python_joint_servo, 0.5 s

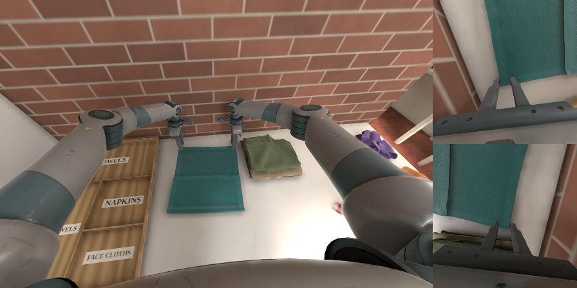R joints 71 19 -97 54 86 -73 -51, 710 -178 840, -10 1 -99, 99 -4 -10, 33. L joints 75 10 -110 44 98 -66 -62, 737 134 838, -6 0 -100, -99 12 6, 33. Torso joints 851. Base. Head -7 51. Camera 135 -9 1570, 63 -7 -78, -11 -99 0
right.servo_j([1.238, 0.325, -1.693, 0.939, 1.509, -1.273, -0.897])
right.gripper.move(0.033)
left.servo_j([1.314, 0.175, -1.927, 0.774, 1.710, -1.156, -1.088])
left.gripper.move(0.033)
torso.move(0.851)
base.move(0.000, 0.000, 0.000)
head.move(-0.114, 0.884)

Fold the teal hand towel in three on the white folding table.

right.servo_j([1.231, 0.317, -1.693, 0.921, 1.502, -1.263, -0.904])
left.servo_j([1.304, 0.166, -1.926, 0.751, 1.704, -1.148, -1.098])
